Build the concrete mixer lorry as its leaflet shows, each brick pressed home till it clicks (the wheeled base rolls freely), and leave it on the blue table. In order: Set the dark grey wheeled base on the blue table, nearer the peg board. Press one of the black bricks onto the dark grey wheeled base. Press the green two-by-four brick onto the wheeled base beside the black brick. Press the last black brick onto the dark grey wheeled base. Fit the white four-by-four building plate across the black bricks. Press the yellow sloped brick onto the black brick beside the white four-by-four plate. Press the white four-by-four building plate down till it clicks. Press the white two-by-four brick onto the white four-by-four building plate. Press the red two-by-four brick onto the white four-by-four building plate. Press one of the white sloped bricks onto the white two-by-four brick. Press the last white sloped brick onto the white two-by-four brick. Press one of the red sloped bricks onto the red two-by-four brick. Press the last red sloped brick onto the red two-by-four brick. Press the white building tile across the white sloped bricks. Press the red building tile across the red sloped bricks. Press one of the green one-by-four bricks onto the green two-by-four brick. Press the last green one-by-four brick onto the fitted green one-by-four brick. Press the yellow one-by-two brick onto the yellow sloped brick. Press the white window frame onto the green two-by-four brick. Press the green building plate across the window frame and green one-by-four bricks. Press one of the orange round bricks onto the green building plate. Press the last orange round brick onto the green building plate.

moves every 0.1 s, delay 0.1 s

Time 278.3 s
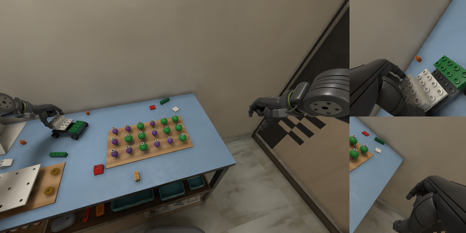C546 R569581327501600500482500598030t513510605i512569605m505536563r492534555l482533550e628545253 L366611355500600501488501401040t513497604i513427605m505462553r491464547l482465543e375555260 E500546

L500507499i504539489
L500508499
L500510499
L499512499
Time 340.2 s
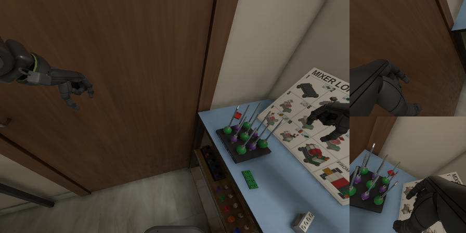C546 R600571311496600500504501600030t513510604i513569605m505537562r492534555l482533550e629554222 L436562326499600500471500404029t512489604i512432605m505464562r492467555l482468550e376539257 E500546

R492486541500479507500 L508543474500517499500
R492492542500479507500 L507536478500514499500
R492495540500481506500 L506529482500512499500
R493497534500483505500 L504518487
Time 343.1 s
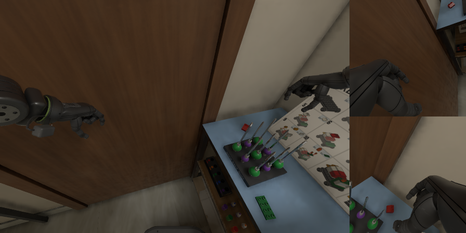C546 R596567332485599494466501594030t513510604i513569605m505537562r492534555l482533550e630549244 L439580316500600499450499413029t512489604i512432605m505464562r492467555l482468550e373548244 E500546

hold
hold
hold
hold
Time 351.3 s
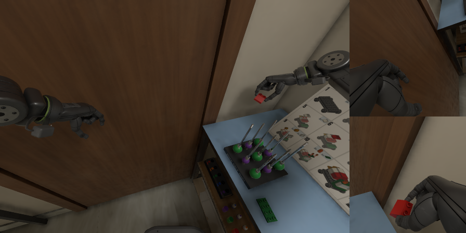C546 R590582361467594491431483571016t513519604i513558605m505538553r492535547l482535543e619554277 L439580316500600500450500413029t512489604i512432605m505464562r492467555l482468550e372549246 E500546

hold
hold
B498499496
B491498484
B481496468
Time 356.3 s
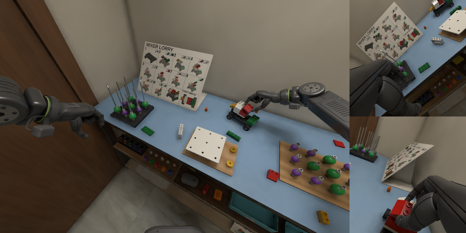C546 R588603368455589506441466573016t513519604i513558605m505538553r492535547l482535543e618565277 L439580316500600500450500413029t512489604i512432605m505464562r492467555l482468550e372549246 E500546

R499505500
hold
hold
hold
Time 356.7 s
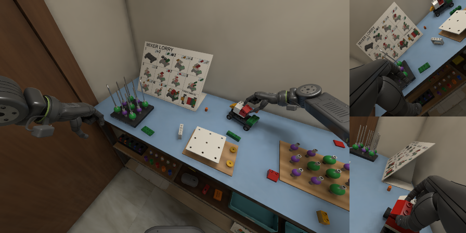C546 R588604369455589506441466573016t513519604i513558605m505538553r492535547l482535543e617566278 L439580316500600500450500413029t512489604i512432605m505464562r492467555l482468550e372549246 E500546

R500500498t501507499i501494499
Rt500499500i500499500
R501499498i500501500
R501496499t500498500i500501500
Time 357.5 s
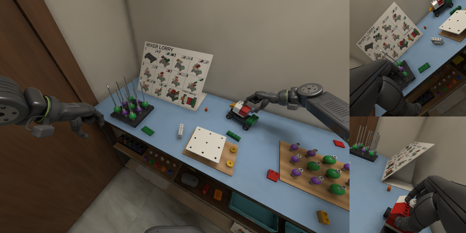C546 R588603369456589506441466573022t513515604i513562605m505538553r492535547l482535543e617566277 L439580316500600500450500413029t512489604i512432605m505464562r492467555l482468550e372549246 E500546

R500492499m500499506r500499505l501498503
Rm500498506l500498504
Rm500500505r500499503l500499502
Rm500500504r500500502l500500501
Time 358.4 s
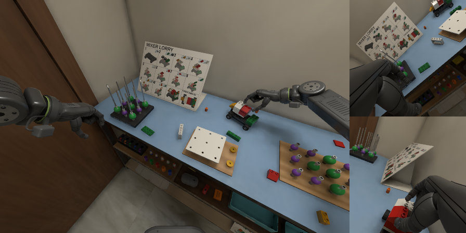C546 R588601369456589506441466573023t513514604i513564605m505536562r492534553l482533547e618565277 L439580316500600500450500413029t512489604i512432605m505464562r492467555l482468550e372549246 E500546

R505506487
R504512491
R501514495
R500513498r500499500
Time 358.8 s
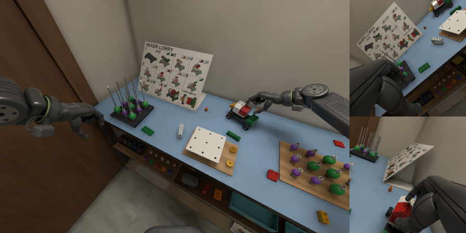C546 R589602366456589506441466573023t513514604i513564605m505536562r492534555l482533550e620564274 L439580316500600500450500413029t512489604i512432605m505464562r492467555l482468550e372549246 E500546

R500510499
R500509499
R500510499499500499500i499497500
R500512499i499495500
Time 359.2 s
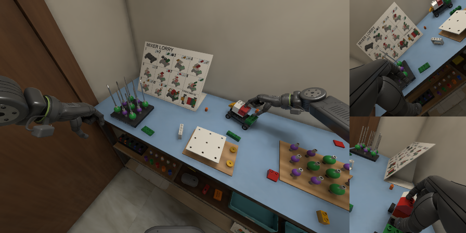C546 R590605365455589507441465573026t513514604i513569605m505536562r492534555l483533550e620566274 L439580317500600500450500413029t512489604i512432605m505464562r492467555l482468550e373549247 E500546

R500513499i499492500
R500514499i499488499
Ri500484499
Ri500479499
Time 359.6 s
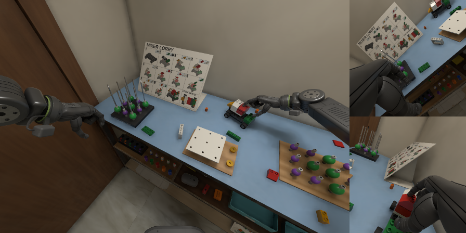C545 R590606366455589507441464573030t513514604i513577605m505536562r492533555l483533550e619567275 L439580317500600500450500413029t512489604i512432605m505464562r492467555l482468550e373549247 E500546

R501511500i500476499
Ri500473498
R500507499i501471498
R500504499i501469497
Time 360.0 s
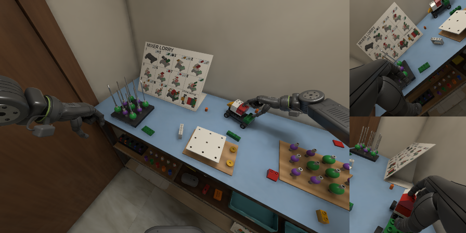C545 R590607366454589508442463572030t513514604i513578605m505536562r492533555l483533550e619567275 L439580317500600500450500413029t512489604i512432605m505464562r492467555l482468550e373549247 E500546

R500502499i501469496
R500502500i502472495
R500504500i502478495
R500504500i502486497
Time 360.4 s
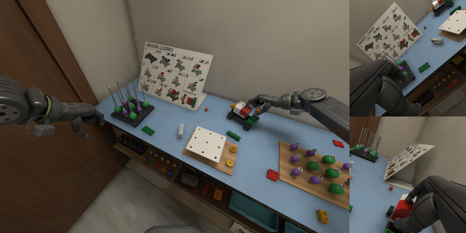C545 R590604366455589508442464573020t513514604i513557604m505536562r492533555l483533550e620566275 L439580317500600500450500413029t512489604i512432605m505464562r492467555l482468550e373549247 E500546

R500503499i500496500
R500502499i499503503
Ri498508504
Ri498511504
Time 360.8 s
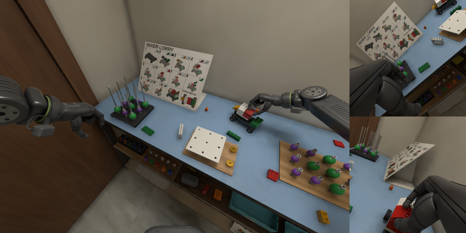C546 R590604366456589506441466573015t513514605i514546601m505536562r492533555l483533550e620565275 L439580317500600500450500413029t512489604i512432605m505464562r492467555l482468550e373549247 E500546

Ri498512503
Ri499511502
Ri499508501
Ri500505500
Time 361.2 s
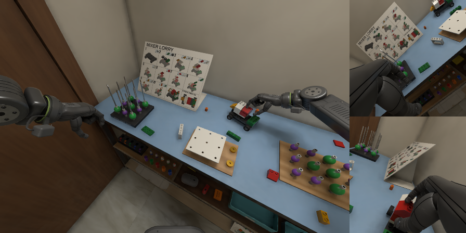C546 R589604365456590506441466573021t513514604i513559605m505536562r492533555l483533550e620565274 L439580317500600500450500413029t512489604i512432605m505464562r492467555l482468550e373549247 E500546

R500500499i500503500
R500498499t500499500i500502500
R500494499
R500490499i500500499
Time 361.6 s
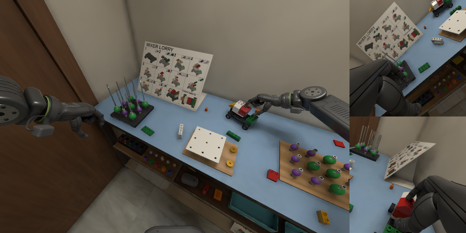C546 R589605365456590505441466573025t513514604i512567606m505536562r492533555l483533550e619565274 L439580316500600500450500413029t512489604i512432605m505464562r492467555l482468550e372549246 E500546

R500486499i500499499
R500486499
Ri500499500
hold
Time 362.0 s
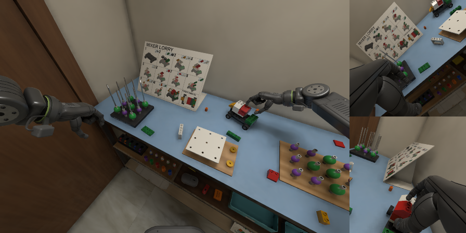C546 R590601365456590506441467573025t513513604i512566605m505536562r492533555l483533550e620564274 L439580316500600500450500413029t512489604i512432605m505464562r492467555l482468550e372549246 E500546

hold
hold
hold
R499497499t500494500i500506500
R499496499500500499500t500488500i500511500
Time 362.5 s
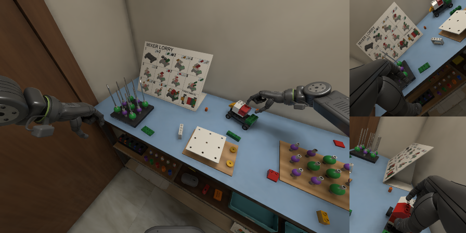C546 R590600365456590505441467573025t513513604i512566605m505536562r492533555l483533550e620564274 L439580316500600500450500413029t512489604i512432605m505464562r492467555l482468550e372549246 E500546

R496496503499501494500t500484500i500516500
R493498508499502488500t500484500i500515500
R490499512498502483500
R489500514497502480500e492484515
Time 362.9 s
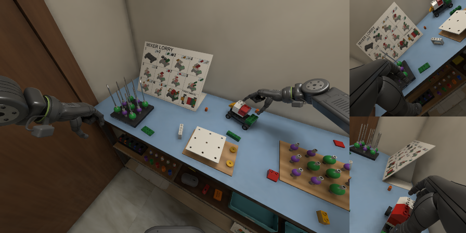C546 R588600367462593505439472574052t513496605i512584605m505536562r492533555l483533550e620563275 L439580316500600500450500413029t512489604i512432605m505464562r492467555l482468550e372549246 E500546

R488500514497502479500e490484519
R488500514497503478500
R489500514498503478500
R489501514498503479500
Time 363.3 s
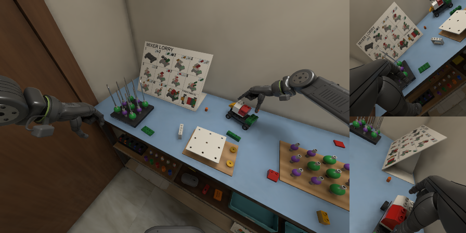C546 R586600371484599502437488577055t513493604i512586605m505536562r492533555l483533550e617558279 L439580316500600500450500413029t512489604i512432605m505464562r492467555l482468550e372549246 E500546

R492508510499502485500
R496515506
R498518502
R500516500
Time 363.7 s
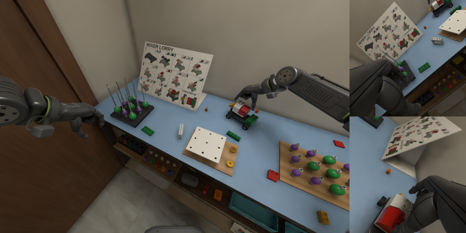C546 R584603374499600501437499578055t513493604i512586605m505536562r492533555l483533550e614556284 L439580316500600500450500413029t512489604i512432605m505464562r492467555l482468550e373549246 E500546

R500510499
hold
hold
hold
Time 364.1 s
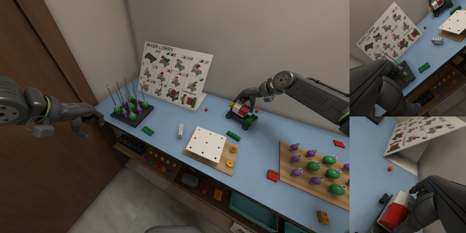C546 R584607374500600501437499578055t513493604i512586605m505536562r492533555l483533550e613558285 L439580316500600500450500413029t512489604i512432605m505464562r492467555l482468550e372549246 E500546

hold
Rt500505500i500495500
hold
Rt500505500i500495500
Rt500504500i500495500
Rt500505500i500494500
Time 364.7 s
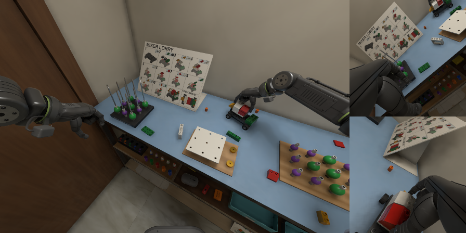C546 R584607374500600501437499578048t513498605i512580605m505536562r492533555l483533550e613558284 L439580316500600500450500413029t512489604i512432605m505464562r492467555l482468550e372549246 E500546

Rt500505500
Rt500505500i500495500
Rt500501500i500498500
Rt500506501i501493501m500500499r500501499l500500498
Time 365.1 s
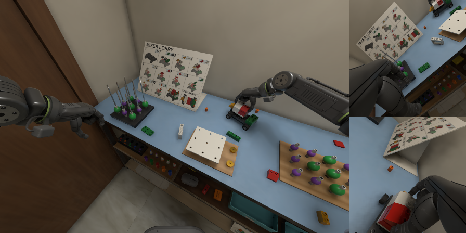C546 R584607374500600501437499578041t513502604i512575605m505536562r492533555l483533550e613558284 L439580316500600500450500413029t512489604i512432605m505464562r492467555l482468550e372549246 E500546

Rm500500497r500500498
Rt500507500r500500497l500500498
Rm500500497l500500498
Rm500500497r500500498l500500498
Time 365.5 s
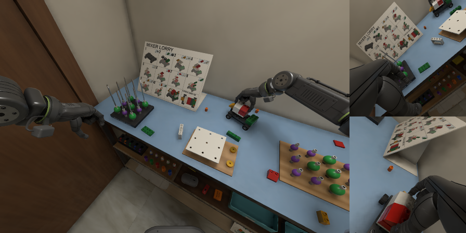C546 R584607374500600501437499578041t513502605i513574606m505537560r492534553l482533549e613558284 L439580316500600500450500413029t512489604i512432605m505464562r492467555l482468550e372549246 E500546

Ri500493500r500500498l500500498
Rm500500498l500500498
Rr499501498l500501498
hold
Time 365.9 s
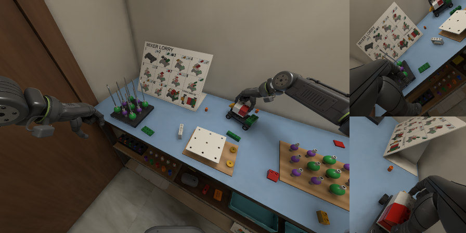C546 R584607374500600501437499578041t513502604i513574606m505537557r492534551l482533546e613558284 L439580316500600500450500413029t512489604i512432605m505464562r492467555l482468550e372549246 E500546

Ri500494500
hold
Rr500501500
Rt501507501
Rm500501499
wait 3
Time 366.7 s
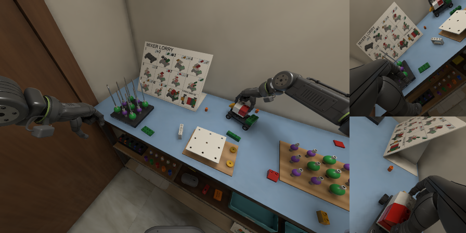C546 R584607374500600501437499578041t513502605i512574605m505537555r491535550l482534545e613558284 L439580316500600500450500413029t512489604i512432605m505464562r492467555l482468550e372549246 E500546

hold
hold
Rt500507500
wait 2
Rt500506500
hold
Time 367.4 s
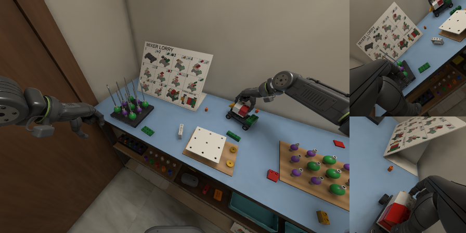C546 R584607374500600501437499578041t513502605i512574605m505538555r491535550l482534545e613558285 L439580316500600500450500413029t512489604i512432605m505464562r492467555l482468550e372549246 E500546

hold
hold
hold
hold
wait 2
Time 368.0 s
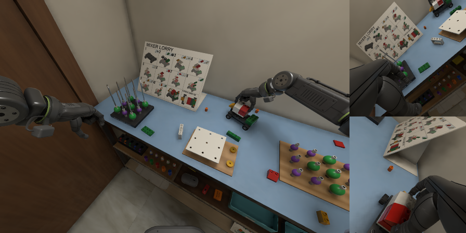C546 R584607374500600501437499578041t513502604i512574605m505538555r491535550l482534545e613558284 L439580316500600500450500413029t512489604i512432605m505464562r492467555l482468550e372549246 E500546

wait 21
Rt500503500i500497500
Rt500499500i500501500
hold
Rt500498500i500502500
Rt500498500i500502500
Rt500497500i500503500
Rt500494500i500508500m500499503r500500502l500500501
Rm500499504r500500503
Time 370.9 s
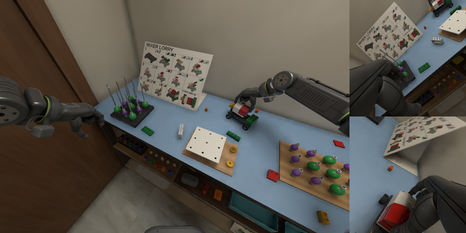C546 R584607374500600501437499578047t513498604i512578605m505538555r491535550l482534545e613558284 L439580316500600500450500413029t512489604i512432605m505464562r492467555l482468550e372549246 E500546

Rm500500505
Rm500500504l500500501
Rm500500503r500500502l500500501
Rl500500501
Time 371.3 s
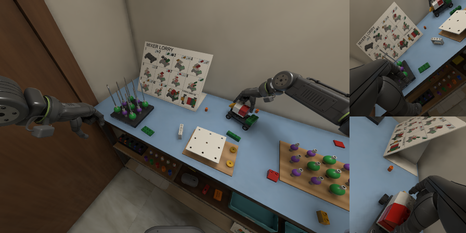C546 R584607374500600501437499578054t513494604i512584605m505537561r491535553l482534546e613558284 L439580316500600500450500413029t512489604i512432605m505464562r492467555l482468550e372549246 E500546

R500496499l500500501
R500490499l500500501
R500483499r500499501l500500501
R500477499l500500501
R500478499l500500501
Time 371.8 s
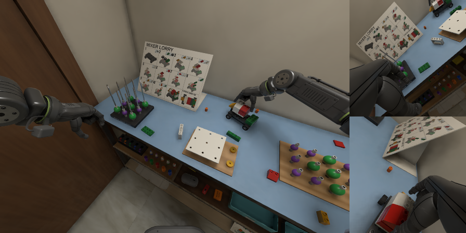C546 R584605374500600501437499578054t513494604i512584605m505537562r492535554l481534547e613557284 L439580316500600500450500413029t512489604i512432605m505464562r492467555l482468550e372549246 E500546

Rr500499501
hold
Rl501499502
hold
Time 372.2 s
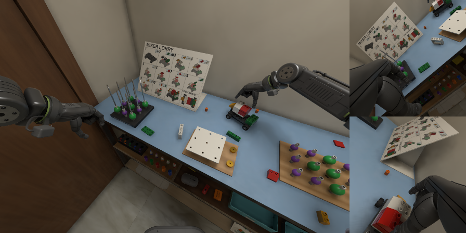C546 R584599375500600501437499578054t513494604i512584605m505537562r492534556l481534549e614555284 L439580316500600500450500413029t512489604i512432605m505464562r492467555l482468550e372549246 E500546

hold
R500496498t500504500i500498500
R500494498t500510500i500492500
R500493499t500512500i500489500
Rt500512500i500489500
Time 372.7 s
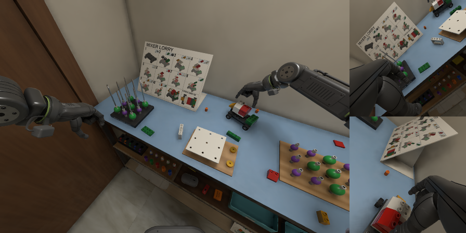C546 R584599374500600501437499578048t513498605i512581606m505537562r492533556l482533550e614555284 L439580316500600500450500413029t512489604i512432605m505464562r492467555l482468550e372549246 E500546

Rt500511500i500489500
R500499499t500504500i500498500
Rt500506500i501495500m500500498r500500498l500500498
Rt500502500i500497500m500500501r500501500l500499500
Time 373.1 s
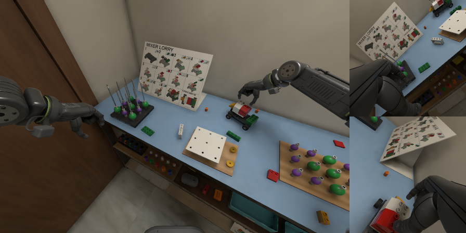C546 R584598374500600501437499578029t513511605i512569606m505537562r492533556l482533550e614555284 L439580316500600500450500413029t512489604i512432605m505464562r492467555l482468550e372549246 E500546

Ri500495500m499500500r500500499l500500499
Ri500499500m500500501r500500501l500500501
R501500498500500501500
R504500494501499506500
R507500489501498512500
